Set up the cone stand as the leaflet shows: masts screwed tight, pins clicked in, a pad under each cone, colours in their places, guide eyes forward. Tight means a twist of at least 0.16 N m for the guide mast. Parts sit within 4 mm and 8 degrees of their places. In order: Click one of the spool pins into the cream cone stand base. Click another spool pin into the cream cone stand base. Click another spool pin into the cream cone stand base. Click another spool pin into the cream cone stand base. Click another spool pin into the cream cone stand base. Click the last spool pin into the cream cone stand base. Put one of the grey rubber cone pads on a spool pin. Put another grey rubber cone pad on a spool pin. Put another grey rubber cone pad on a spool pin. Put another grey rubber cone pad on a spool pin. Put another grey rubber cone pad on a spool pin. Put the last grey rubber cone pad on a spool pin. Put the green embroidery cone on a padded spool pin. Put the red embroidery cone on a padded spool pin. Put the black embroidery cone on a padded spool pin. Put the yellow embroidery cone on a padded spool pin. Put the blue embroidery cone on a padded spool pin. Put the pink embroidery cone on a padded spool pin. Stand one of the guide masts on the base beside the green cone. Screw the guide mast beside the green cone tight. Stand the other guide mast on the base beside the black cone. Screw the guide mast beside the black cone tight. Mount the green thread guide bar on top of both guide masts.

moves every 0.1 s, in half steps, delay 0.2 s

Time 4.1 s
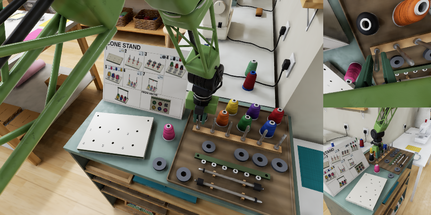C547 R529657374500600500594500465022e490499321

hold
hold
hold
hold
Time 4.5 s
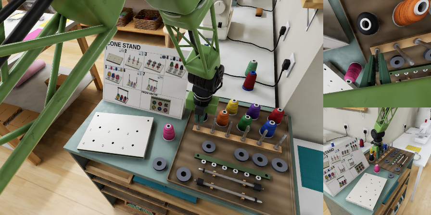C547 R529657374499600501594501465009e490499321

hold
hold
R500482500
R500462500
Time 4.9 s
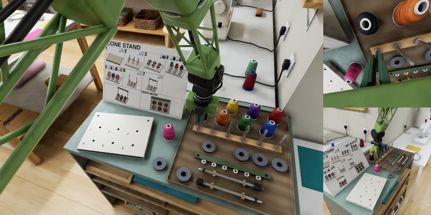C547 R529657374499600501594501465008e490499321

R500438500
R498426500
R490422500498500500500
R477430501
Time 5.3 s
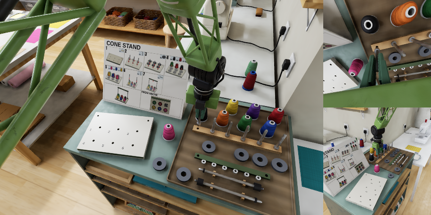C547 R529644374500600501594501465008e487491317

R460450505
R443468506
R423482505
R409494502
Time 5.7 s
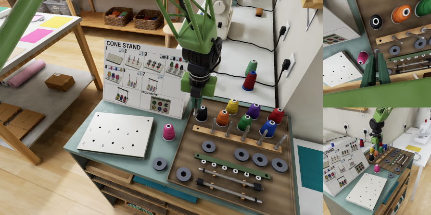C547 R521634375500600500594500465008e480481315

R405498503
R408500506
R408500506
R408502506
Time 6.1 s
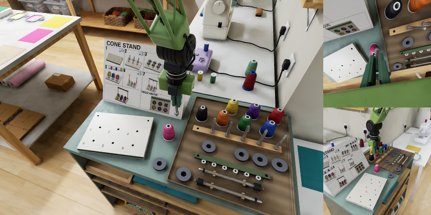C547 R502634376500600500594500465008e468475318

R407500503
R406500505
R406500507
R408500506
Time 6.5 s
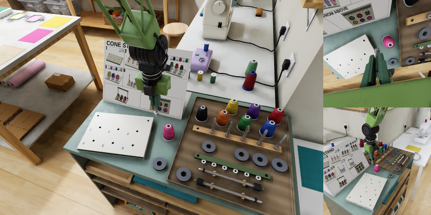C547 R479634377500600500594500465008e456472321

R408500506
R405500503
R406500505
R406498505
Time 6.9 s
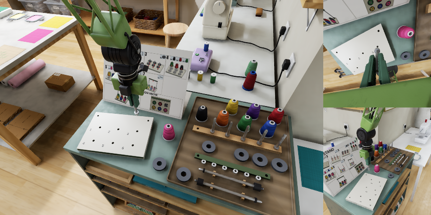C547 R462634378500600500594500465008e443470324

R408498506
R406498505
R406498505
R408500506
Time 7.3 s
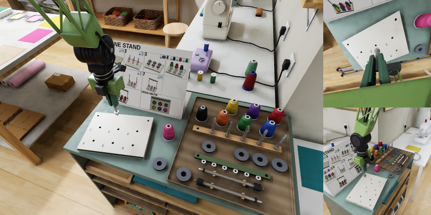C547 R442633379500600500594500465008e429468327

R421514505
R437532504
R462552504
R481566502
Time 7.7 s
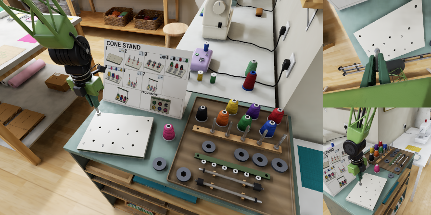C547 R424638381500600500594500465008e418469330

R494560501
R498544500
R500520498
hold
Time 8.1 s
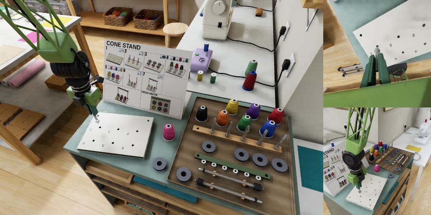C547 R423648381500600500594500465008e417478337

hold
hold
hold
R500504500
R500508500
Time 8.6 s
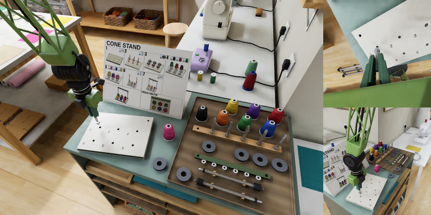C547 R423649380500600500594500465008e417479337

R500512500
R500512500
R500510500
R498512500
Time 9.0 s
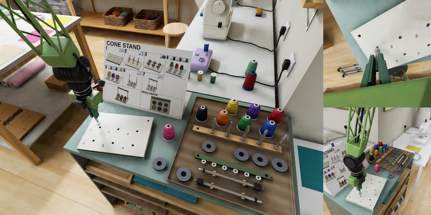C547 R423651380500600500594500465008e417480338

R498512498
R500512498
R500512500
R500512500
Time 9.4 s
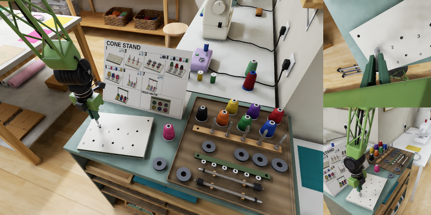C547 R423654380500600500594500465008e417482340

R500512500
R500512500
R500514498
R500514498
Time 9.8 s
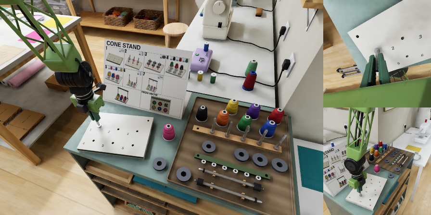C547 R422656380500600500594500465008e417484341

R500516498
R500514498
hold
R500500500500500500500
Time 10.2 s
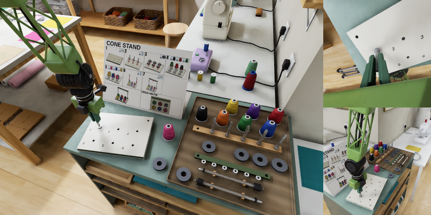C547 R423657380500600501594500465008e417485341

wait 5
R500498500
hold
hold
hold
hold
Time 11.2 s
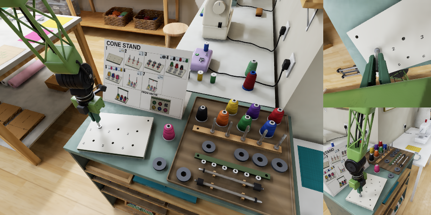C547 R423657380500600501594500465008e417485341

R500498500500500500518
R500500500
hold
hold
hold
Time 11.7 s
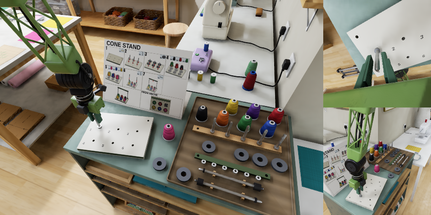C547 R423657380500600501594500465027e417485341

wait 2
R500484500
R500464500500500500505
R502438500
R504422499
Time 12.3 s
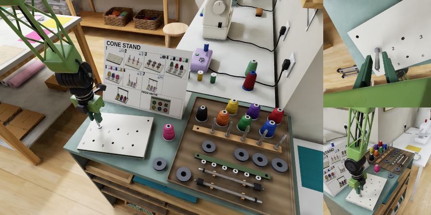C547 R423653380500600501594500465031e417482339

R517422498
R534438495
R558466497
R577486497498500500503
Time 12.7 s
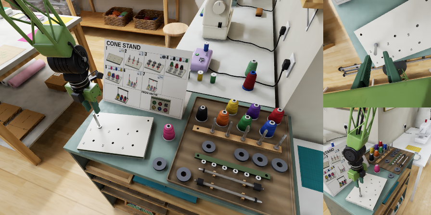C547 R426638380500600501594500465032e419470331

R590498492498500500503
R594500491500500500503
R596500491500500500503
R598500492500500500503
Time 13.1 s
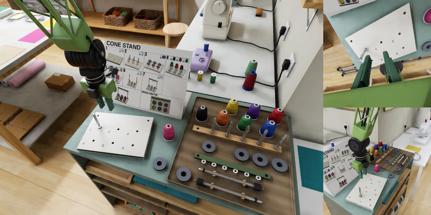C547 R447636378500600500594500465032e431469328

R599500490500500500503
R597498487500500500496
R597498489
R598500492
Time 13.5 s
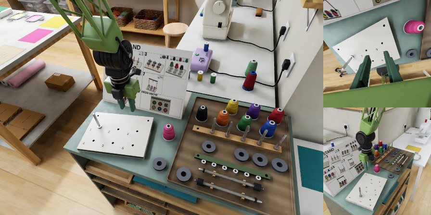C547 R468636376499600500594501465030e446471324

R599502490
R599500488
R597502489
R596502493
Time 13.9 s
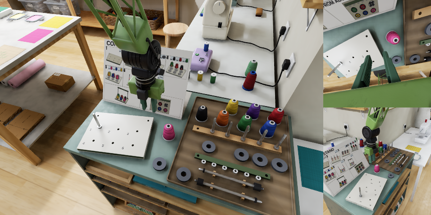C547 R486636374499600500594501465030e460473320

R595502495500500498500
R597498496
R600498494
R600500492
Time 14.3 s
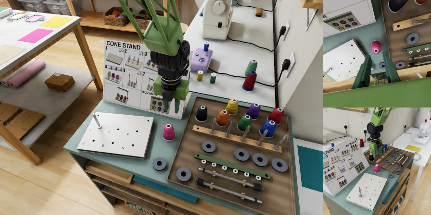C547 R510636372500600500594500466030e473477317

R598500492
R594500491
R592502492
R587510495500500500503
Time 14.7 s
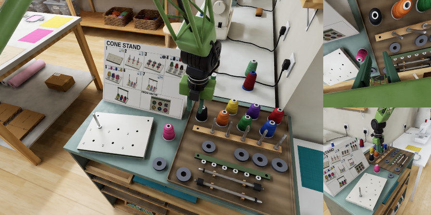C547 R530636370500600500594500466030e485482312

R566530497500500500503
R544552496500500498495
R521572497
R508580500500500498494
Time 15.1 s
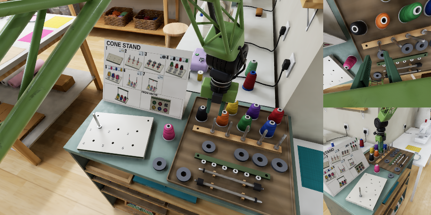C547 R543642370499600500594501466030e495491312

R502570498
R500548498
R500522498
hold
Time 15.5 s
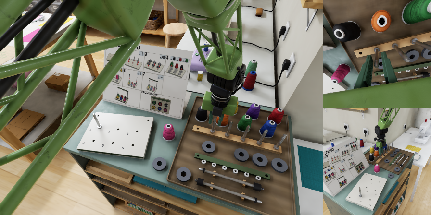C547 R544656369500600500594500466024e498501315

hold
hold
R500500500500500500476
hold
hold
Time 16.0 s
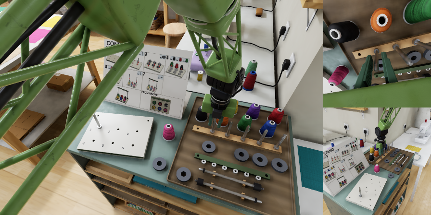C547 R544657369500600500594500466021e499501315

hold
hold
R502498500500500500500
hold
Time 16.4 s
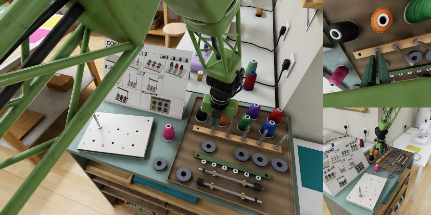C547 R543657369500600500594500466008e499502316

hold
R502500498
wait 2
R502484498
R502464498
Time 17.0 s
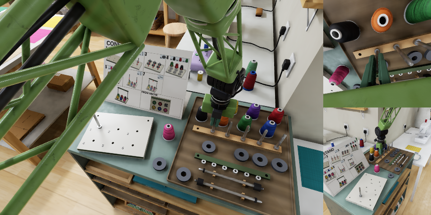C547 R543657370499600501594501466008e499502315

R503438497
R501422496
R492416498
R482422500
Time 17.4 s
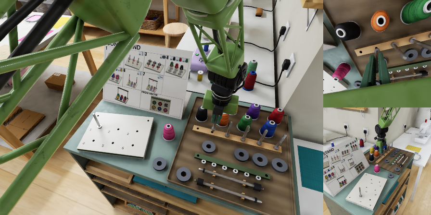C547 R544646369500600500594500465008e496493312

R461442501
R442462501
R423480497
R411490496
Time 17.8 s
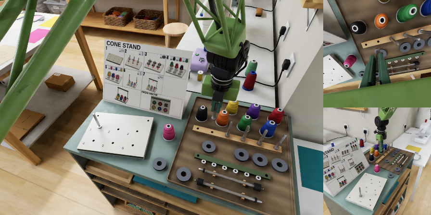C547 R538634369500600500594500466008e489482309

R405498495
R404502497
R407502495
R407500495
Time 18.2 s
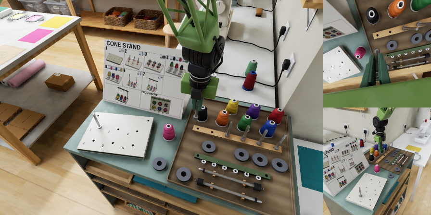C547 R517632368500600500594500466008e478475311

R405502495
R404504497
R406502499
R406500499
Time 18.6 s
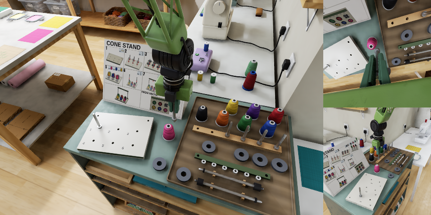C547 R499633367500600500594500466008e466470314

R406500497
R407500495
R407500495
R407500495
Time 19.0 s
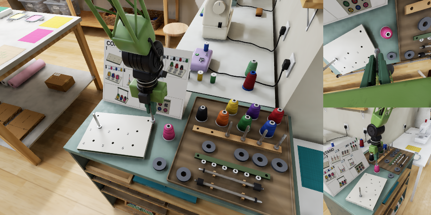C547 R479633367500600500594500466008e454467318

R407498493
R405498493
R407498495
R406500497
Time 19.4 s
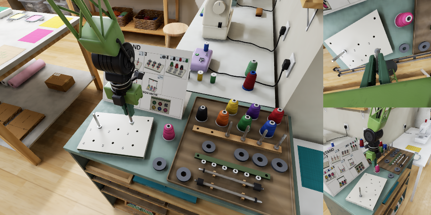C547 R459632365500600500594500466008e441464320

R407500495
R407500495
R409502496
R415508497
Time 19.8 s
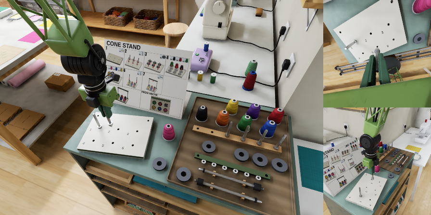C547 R439632364500600500594500465008e426462322

R433524499
R451544499
R474562498
R490570498
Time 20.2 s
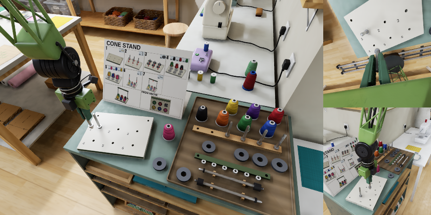C547 R422636364500600500594500466008e416465327

R500562498
R500546500
R500522500
hold
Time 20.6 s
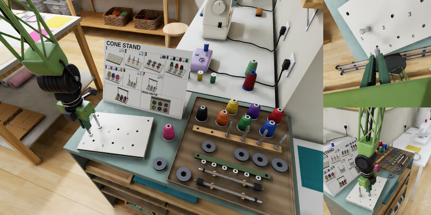C547 R420650364500600500594500466008e416475335

hold
hold
R500502500
R498506498
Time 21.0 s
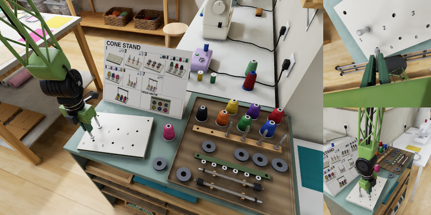C547 R420651364500600500594500466008e416476335

R497508497
R496510499
R496512499
R498512500
